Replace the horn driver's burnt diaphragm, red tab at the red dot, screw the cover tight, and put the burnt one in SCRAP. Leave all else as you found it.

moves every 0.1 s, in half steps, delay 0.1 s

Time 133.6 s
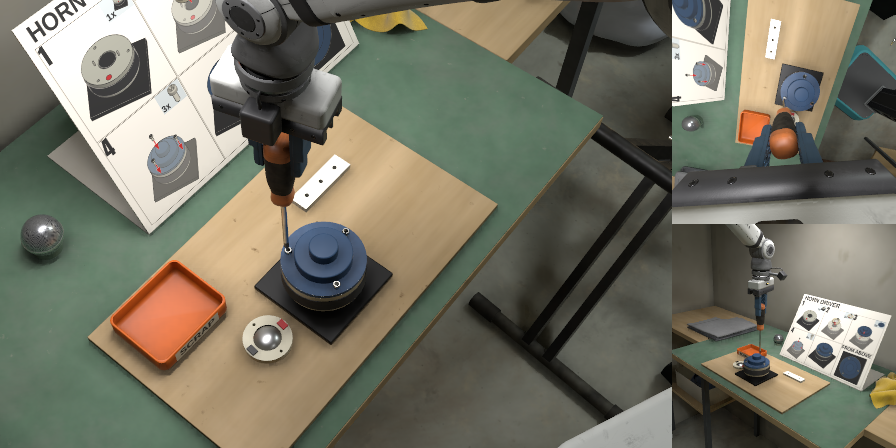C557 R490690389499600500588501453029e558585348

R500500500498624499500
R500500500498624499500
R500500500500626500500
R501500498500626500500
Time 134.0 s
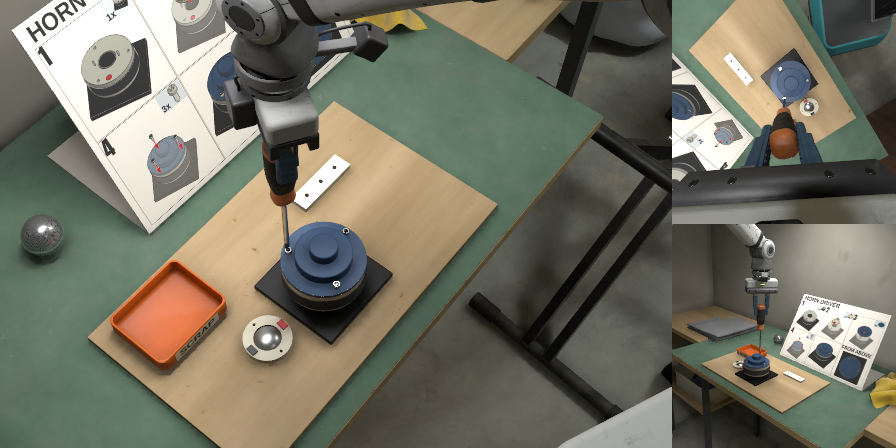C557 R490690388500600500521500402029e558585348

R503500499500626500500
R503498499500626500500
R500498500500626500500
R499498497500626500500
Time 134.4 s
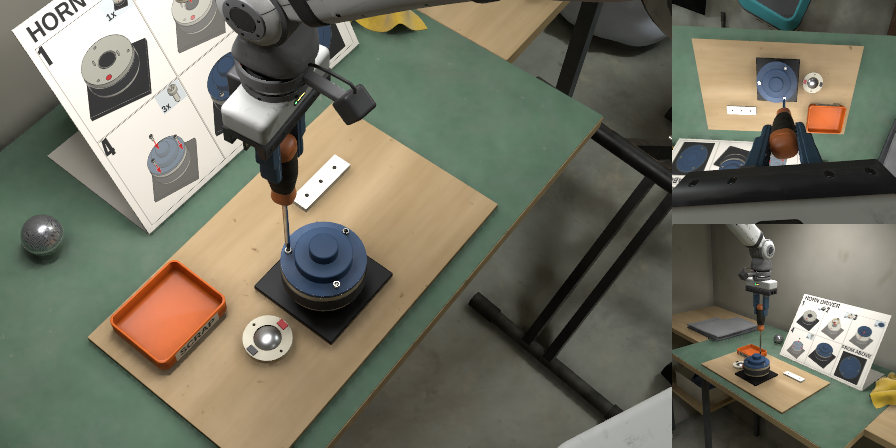C557 R489690388500600501439501421029e558585348

R499500497500626500500
R501500498500626500500
R500500500500626500500
R500500500500626500500
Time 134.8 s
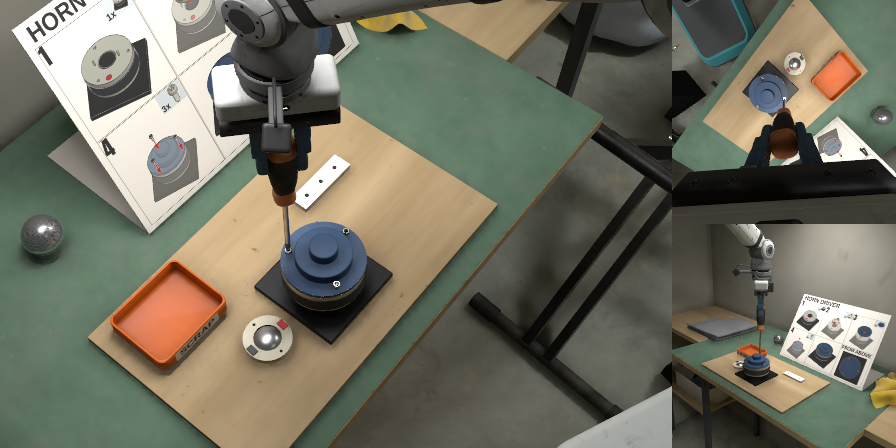C557 R489690388501600500400501496029e558585348

R500502500500626500500
R501502498500618500500
R501502498500576500500
R500504500502532501500
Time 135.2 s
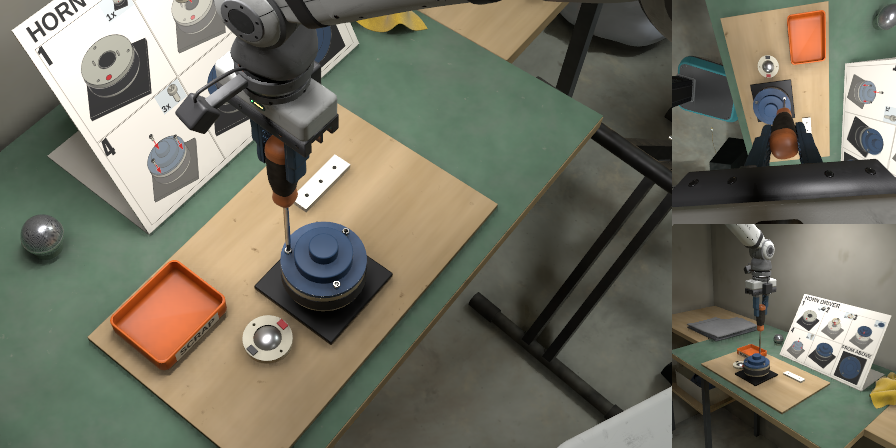C557 R489691389501600499431501573029e558585348

R500508500
R500508500
hold
R500506500
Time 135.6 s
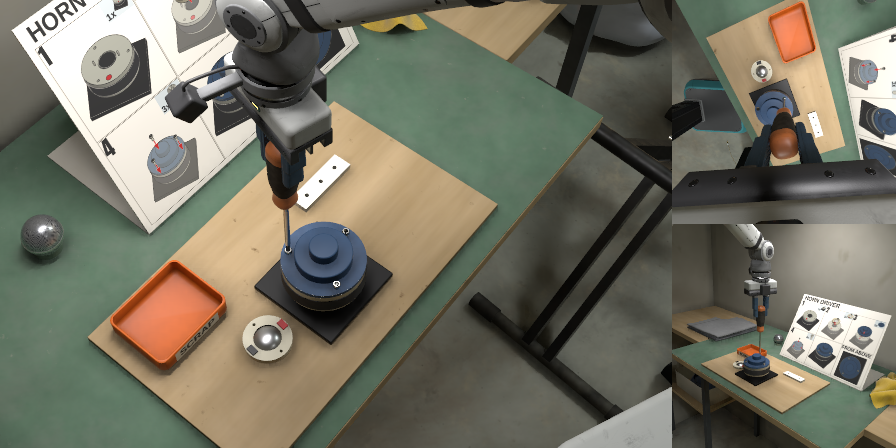C557 R489692389500600500442500582029e557585348

hold
hold
R500506500500452500500
R500506500498402499500
R502506501498376499500
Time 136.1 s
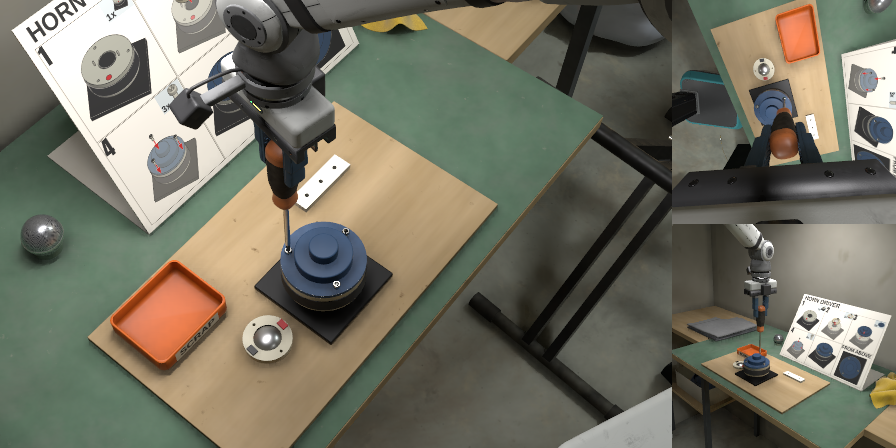C557 R489692389500600500428500569029e557585348

R502506501500374500500
R502506501500372500500
R500506500500372500500
R500506500501372498500
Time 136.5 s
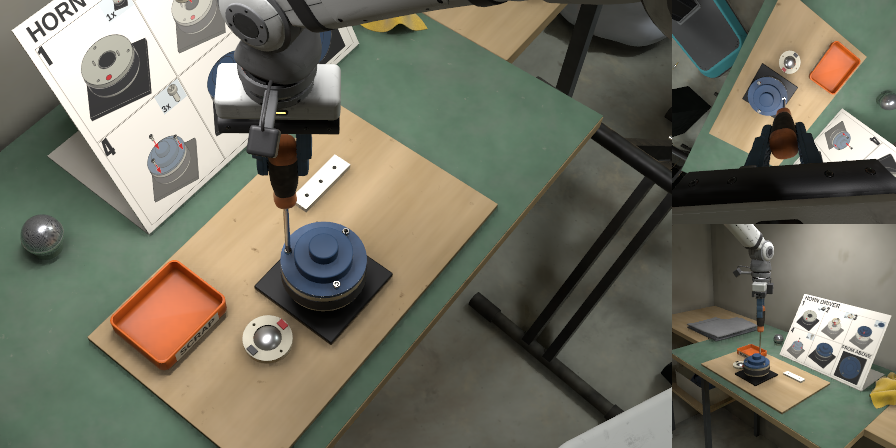C557 R489692389500600500401500490029e558585348

R500506500501372498500
R500506500500372500500
R499506502500372500500
R499506502500372500500
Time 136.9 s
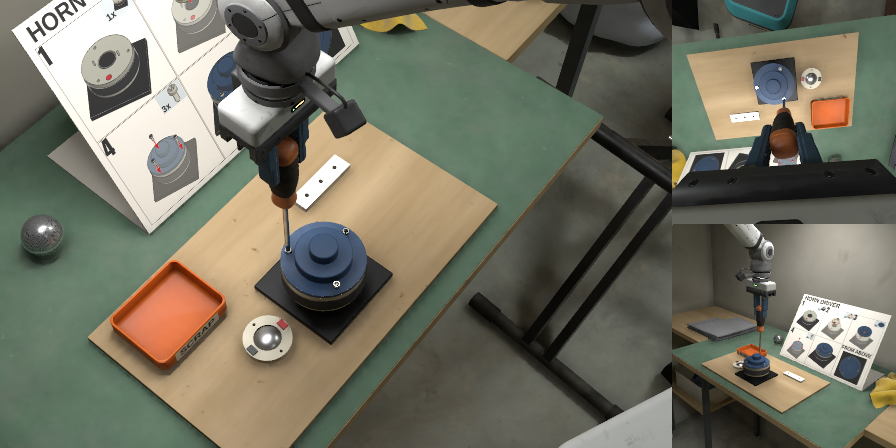C557 R489692388500600501435501424029e558585348

R498506499501372498500
R498506499500372500500
R498506499500372500500
R498506499500372500500
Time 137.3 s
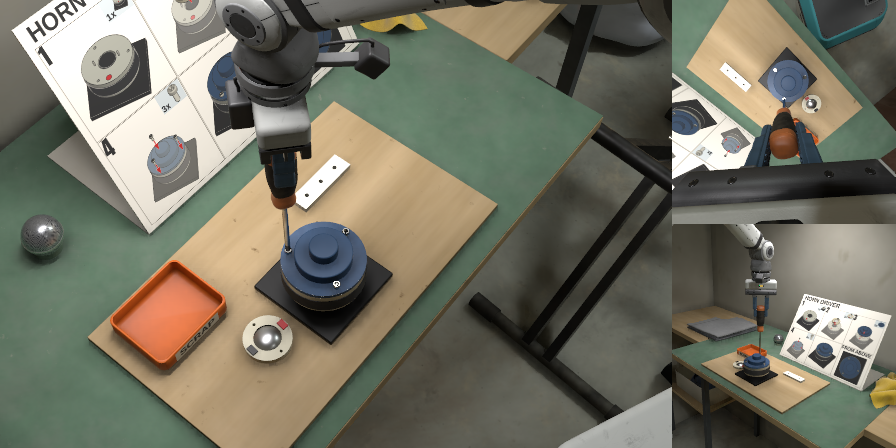C557 R490692388500600501527501404029e557585348

R498506499500372500500
R498506499500372500500
R500506500500374500500
R500506500500374500500
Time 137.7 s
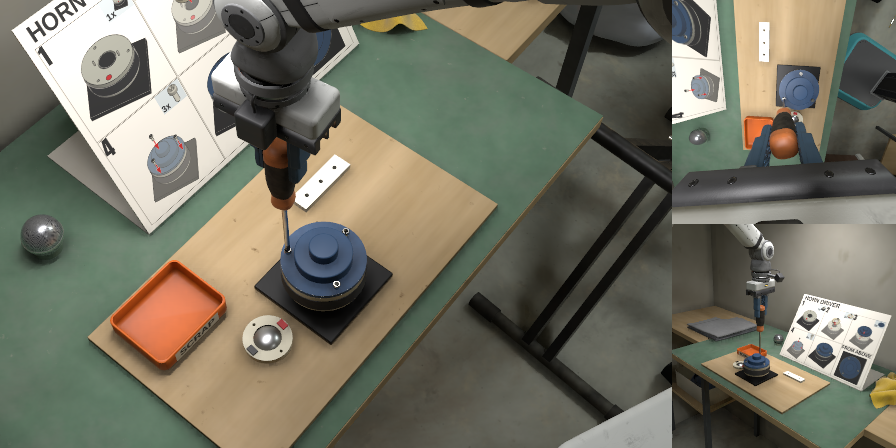C557 R490692389500600501591501459029e557585348

R500506500500372500500
R500506500500372500500
R500506500500380500500
R500498500500418500500
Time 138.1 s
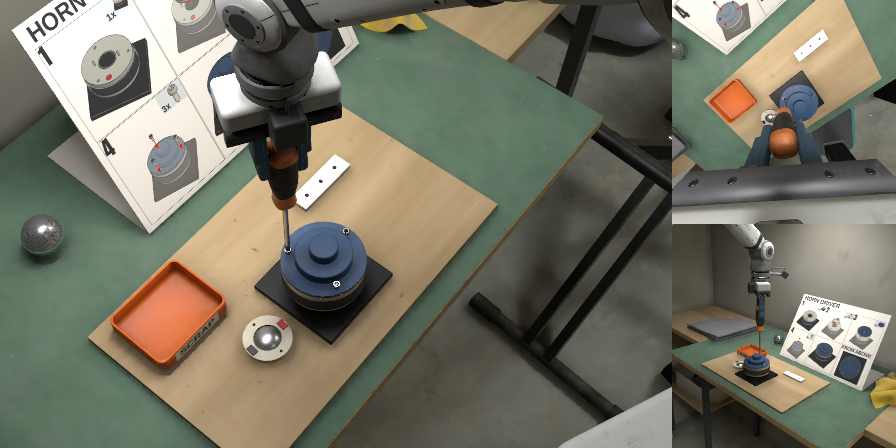C557 R490692390499600500595501532029e557585348

R500490500500470500500
R500488500500538500500
R500492500500588500500
R500498500500614500500
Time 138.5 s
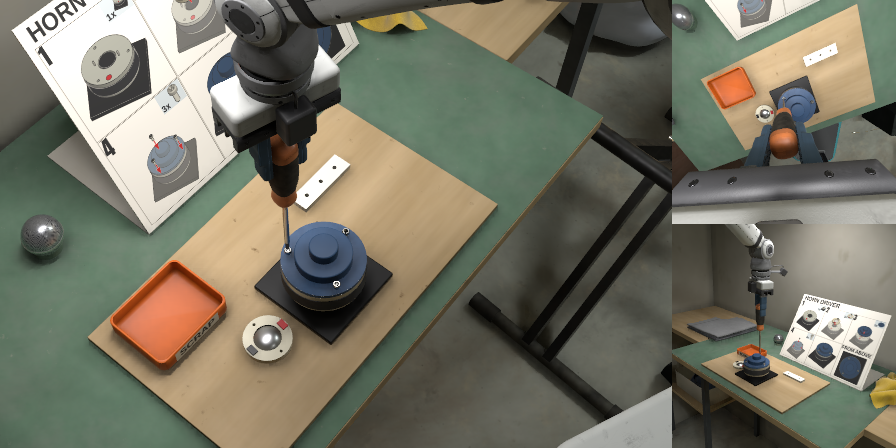C557 R490690390499600500588501547029e558585347

R499500502500618500500
R500500500500618500500
R500500500500618500500
R501502498500618500500
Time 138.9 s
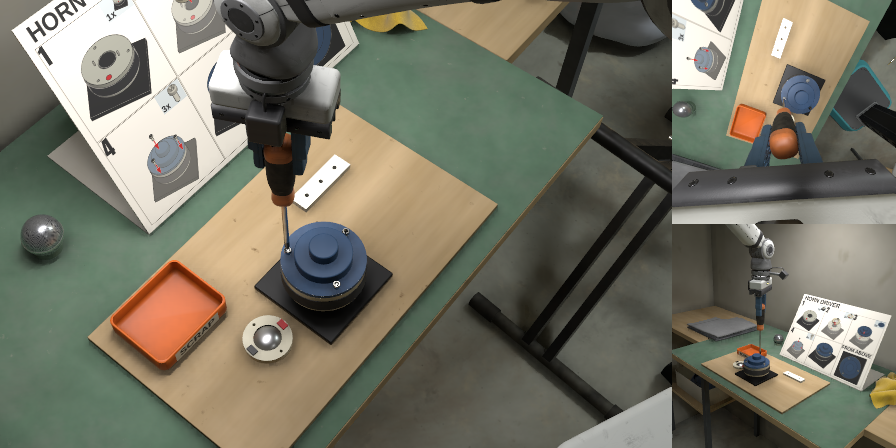C557 R490690389499600501595501468029e558585348

R500502500500612500500
R500502500500574500500
R500504500
R502508501
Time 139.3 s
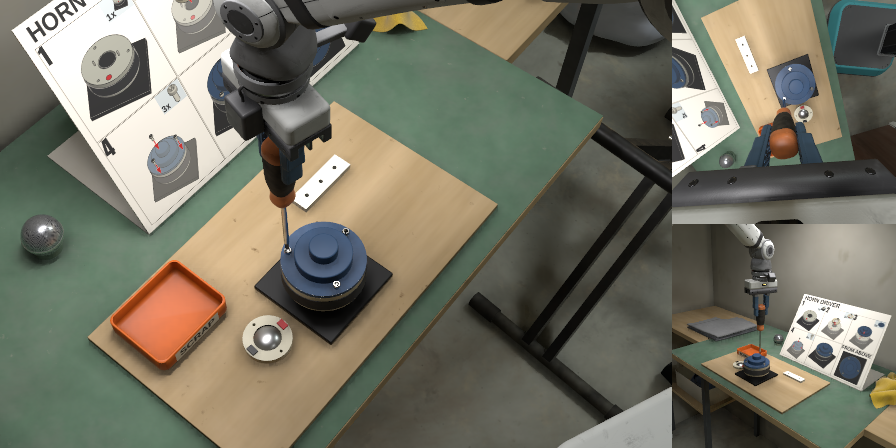C557 R490691388500600501558501419029e558585348

R503508499500500500500
R500506500
hold
hold
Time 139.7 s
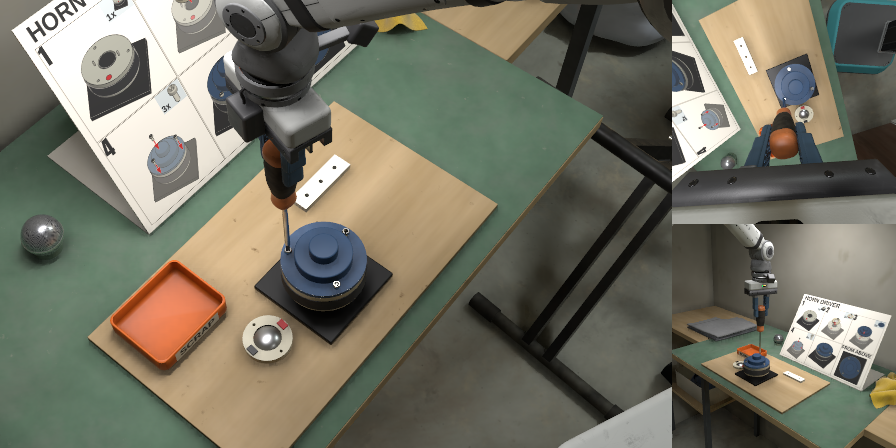C557 R490692388500600501558501418029e557585348

R500506500500468500500
R500506500499434502500
R500506500499416502500
R500506500500420500500
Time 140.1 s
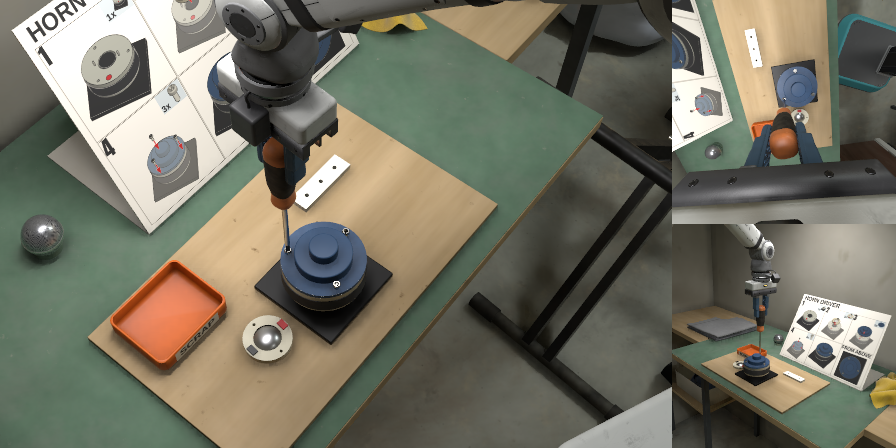C557 R490692389499600501578501437029e557585348

R498506499500446500500
hold
hold
hold
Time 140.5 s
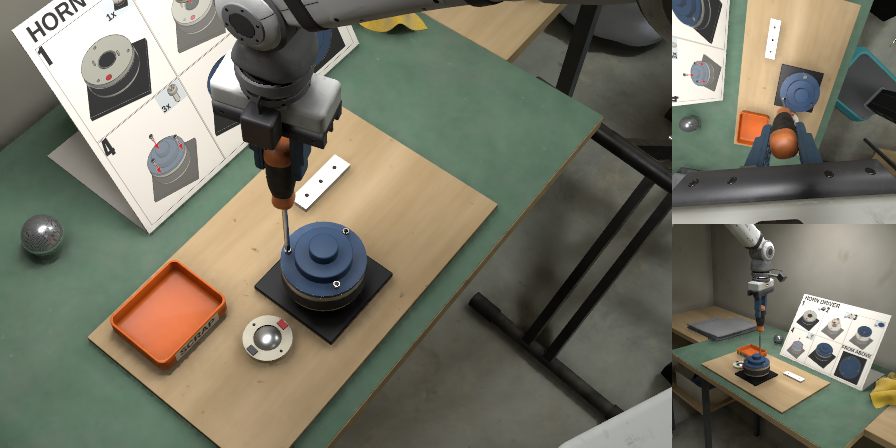C557 R490692389499600501593501463029e557585348

R500496500
R501486503
R501476520501506498500
R504472541505514496500
R504482564510520492500
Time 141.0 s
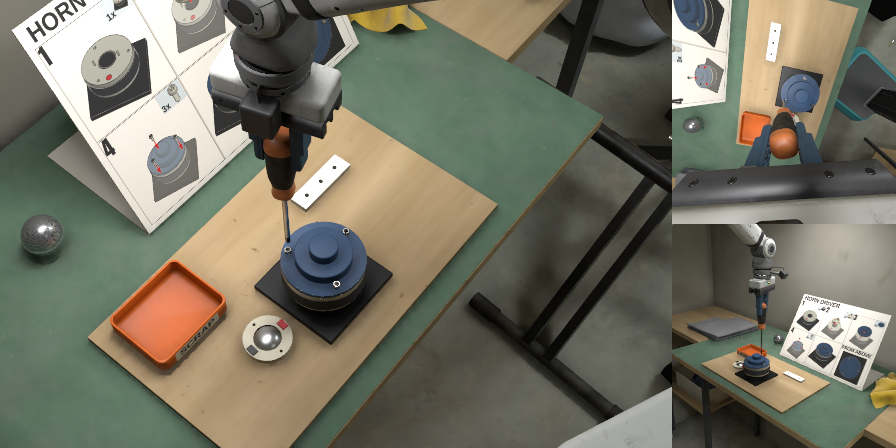C557 R491689391500600501592500461029e558585348

R502494578518520488500
R492512576528520482500
R484530566537520476500
R476554551546520470500
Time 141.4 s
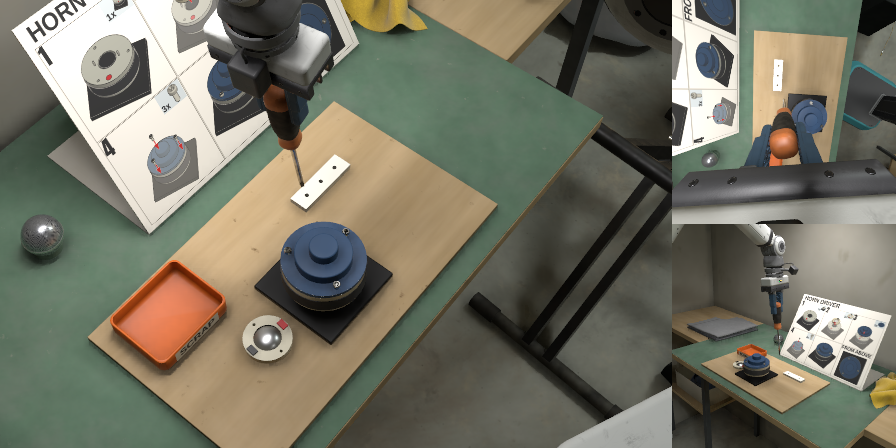C557 R490688406510598514586498448029e554589352

R471574541552518467500
R464602527556512465500
R462618514554508464500
R468616501544504469500
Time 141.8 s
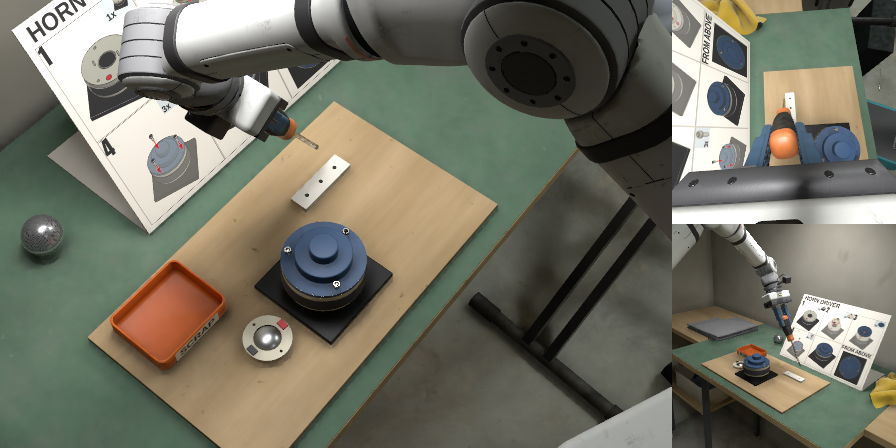C557 R484705413535583544579499438029e537605354

R477600495530500479500
R484578485516498489500
R483564475
R478564467
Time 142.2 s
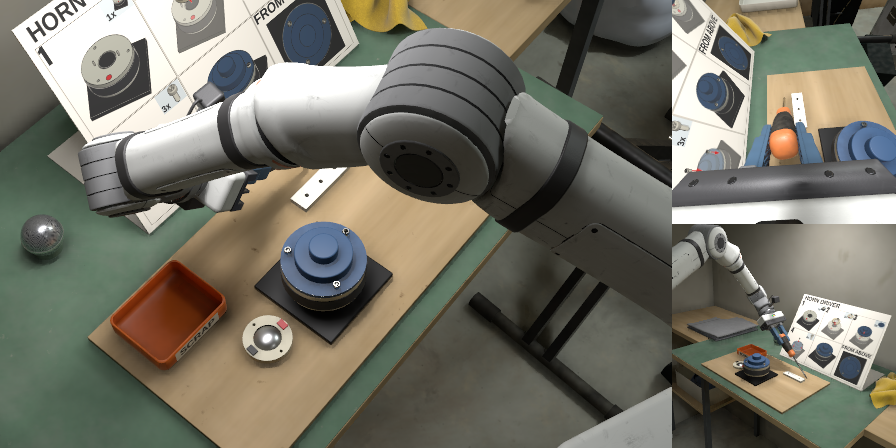C557 R479722412545568557578500438029e521626352

R479572470
R483576475
R485574479
R491566485
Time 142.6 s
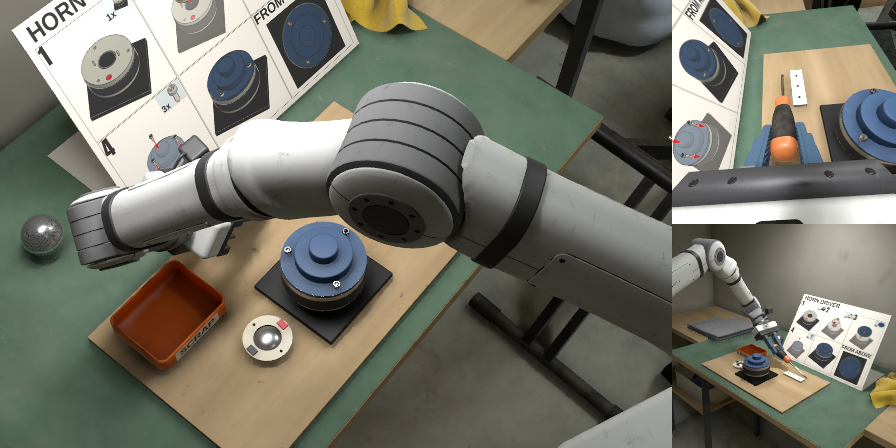C557 R475736405546567559578501438029e516637349

R494554491
R499538494
R499526497
R498516499
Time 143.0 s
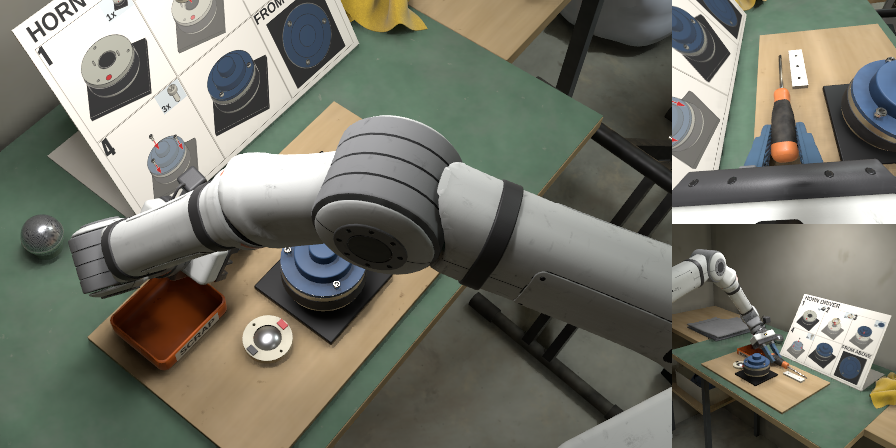C557 R474745404546567559578501438029e513646349

R500510500496500502520
hold
hold
hold
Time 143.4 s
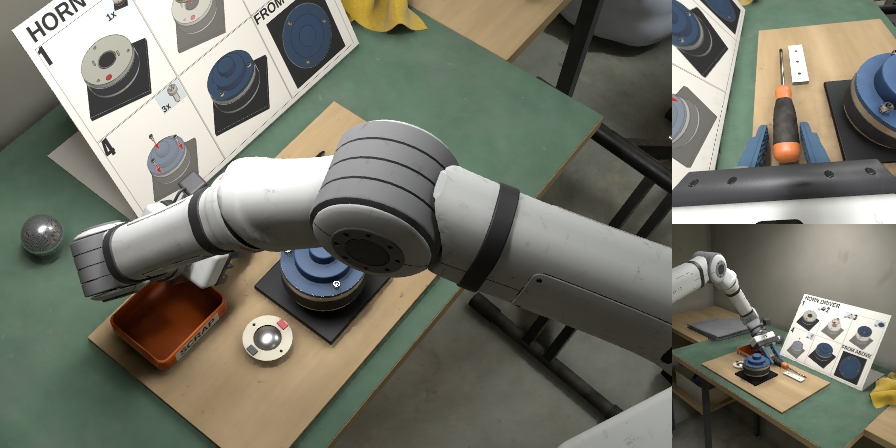C557 R473747404546567558578500438044e513647349

hold
hold
hold
hold
R501468498501502503497
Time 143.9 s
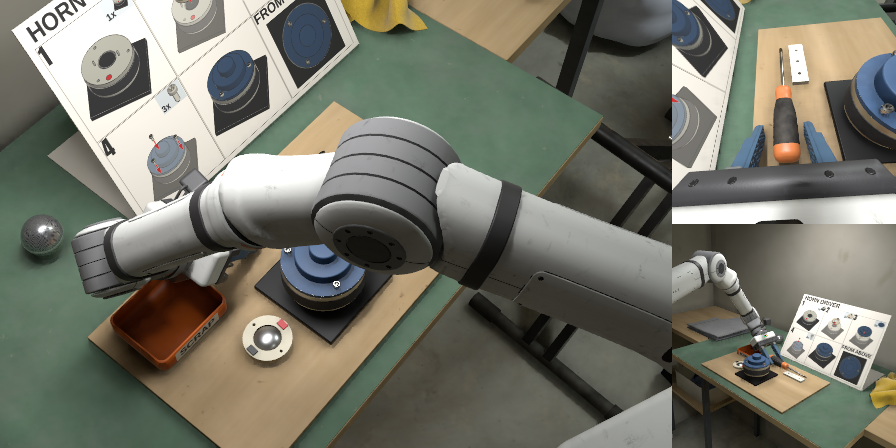C557 R473747404545568558578500438049e513646349

R505436496500506507500
R518404488496514521507
R533396478493524533500
R548402469488540547500
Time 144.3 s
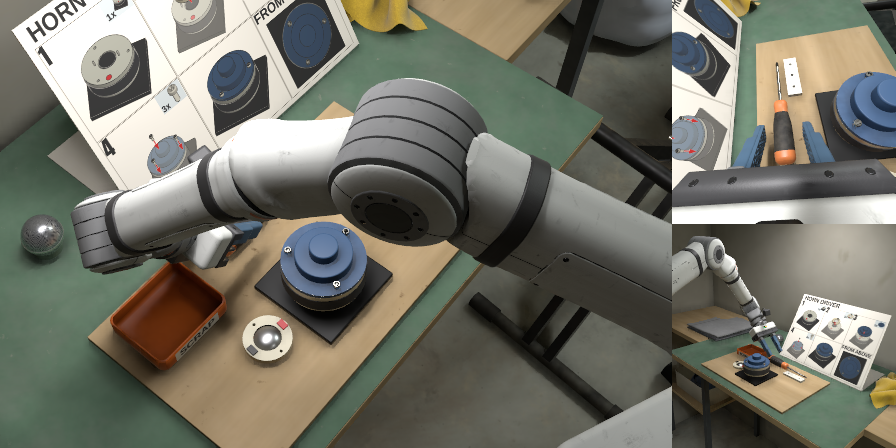C557 R475737403543571555576505435046e516635349

R559424464484552558500
R564460460479564562500
R565488459473570561500
R564504456468572553500
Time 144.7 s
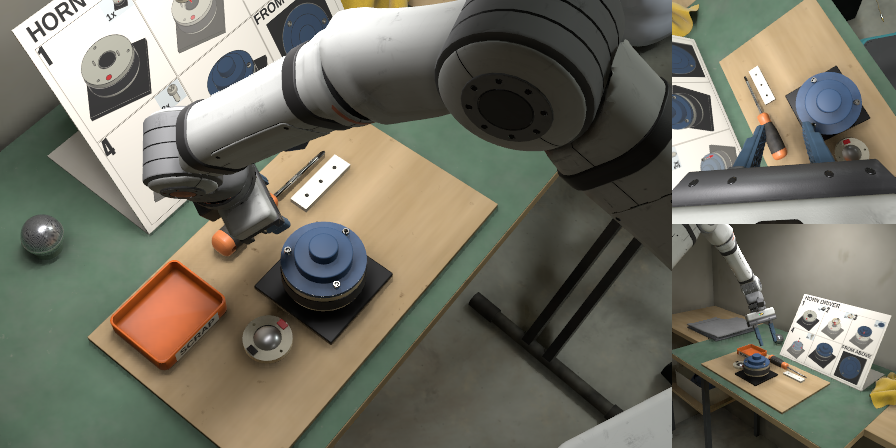C557 R487721395525591532539521410046e532607349

R560504458467570548500
R552506464469560537500
R538508474475546527500
R519508486484524514500
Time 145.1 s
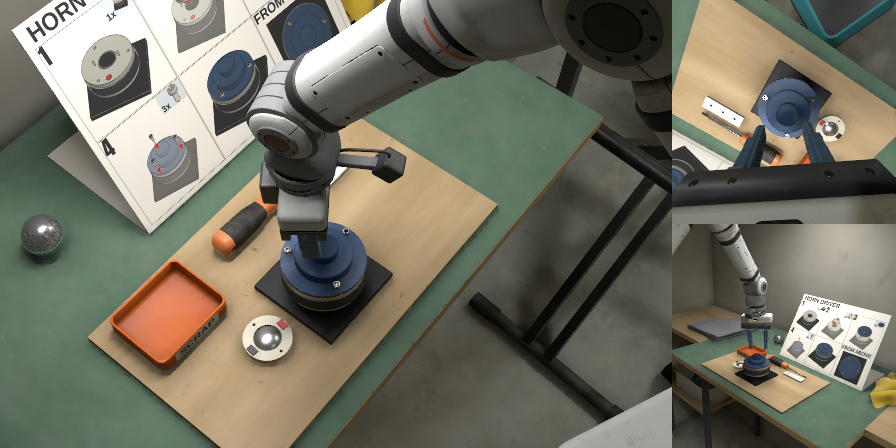C557 R498722387504600505492506401046e547595353

hold
R501500498
hold
hold
R502518501
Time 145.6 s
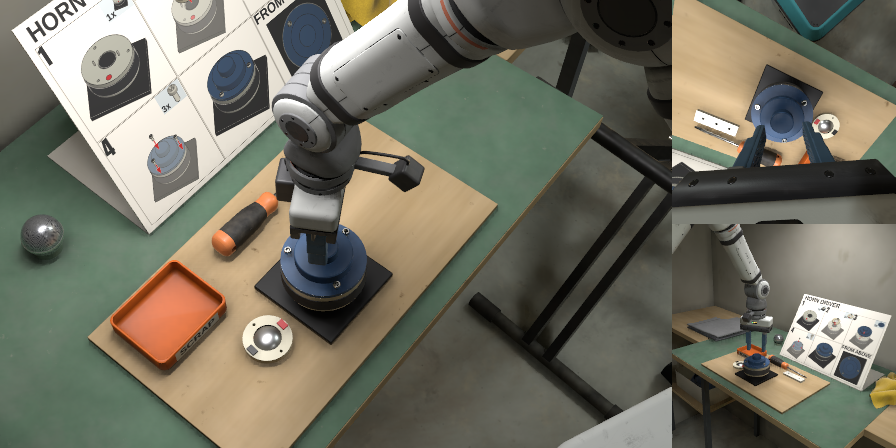C557 R500723386500600501485501401046e550593355

R503534502
R503540502
R502528501
R502516501
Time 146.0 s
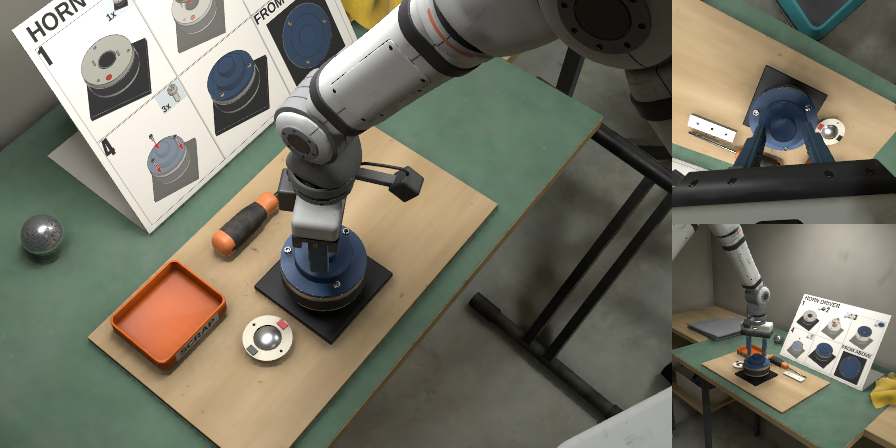C557 R500729386500600500485500401046e547596357

hold
R500500500
hold
R501498498500502500460
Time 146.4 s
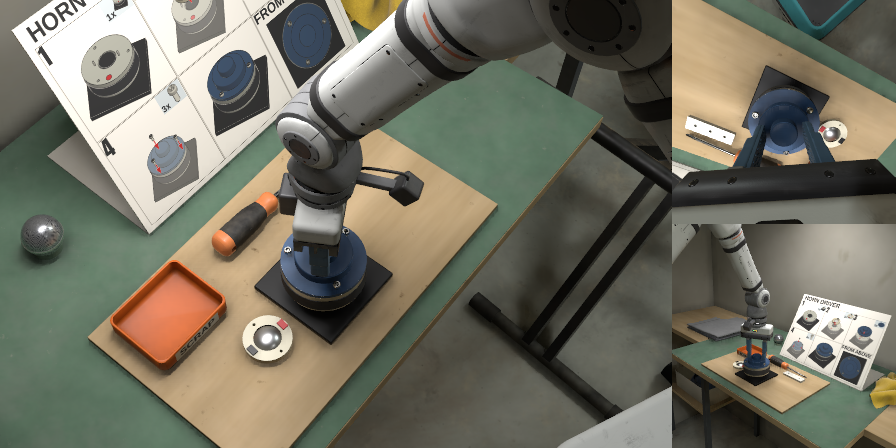C557 R500730386500600501485501401046e546597357

R500500500500502500460
R500500500500500500460
R500500500500500500465
hold
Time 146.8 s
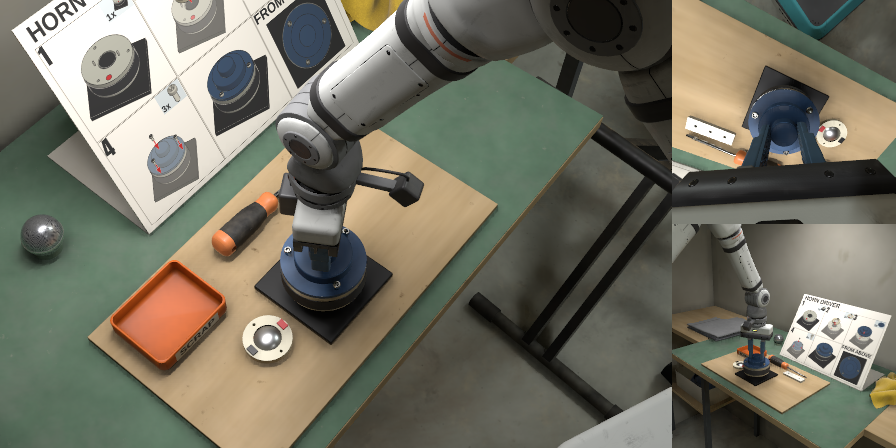C557 R500730386500600501485501401033e546597357

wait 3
R500498500
R500494500
R500492500
R500490500
R499488502
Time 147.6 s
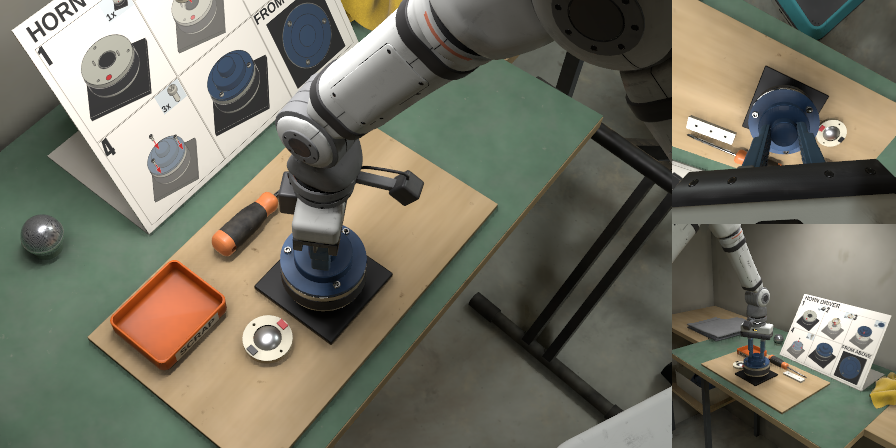C557 R500729386500600501484501401032e547597357

R499486502
R500488500
hold
hold
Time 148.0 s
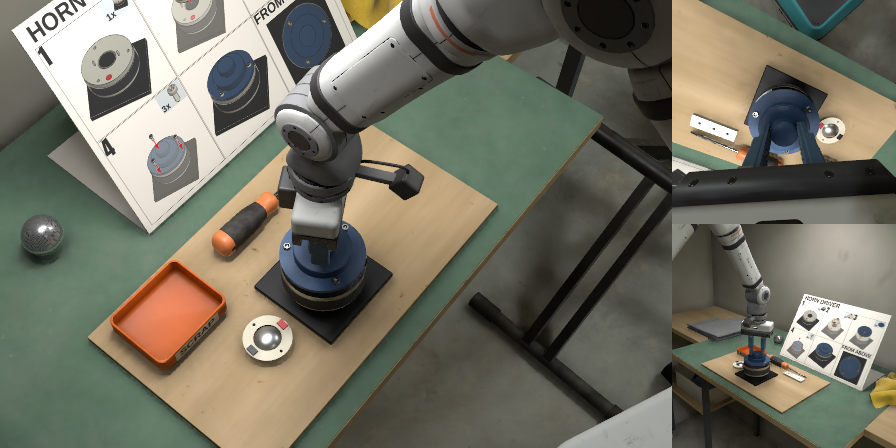C557 R500727387500600501484501401032e548596356

hold
R504472505
R512448515
R536450544
R561478571
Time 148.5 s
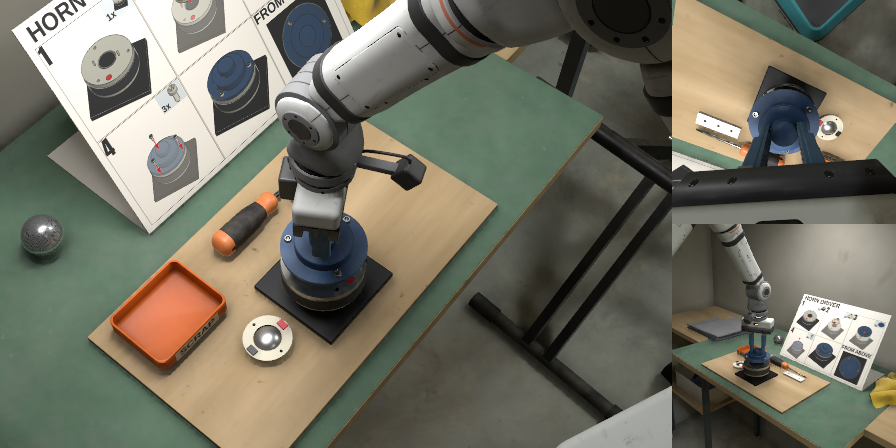C557 R501722388500600501484501401032e551593355

R574510588
R572536587
R556568567
R541590548
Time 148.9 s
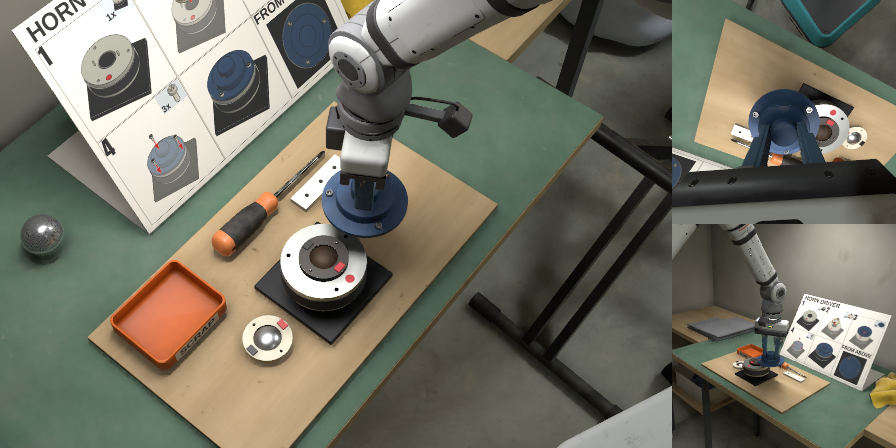C557 R514722403500600500484500401032e557593364

R522584529
R514560516
R506536509
R504526505
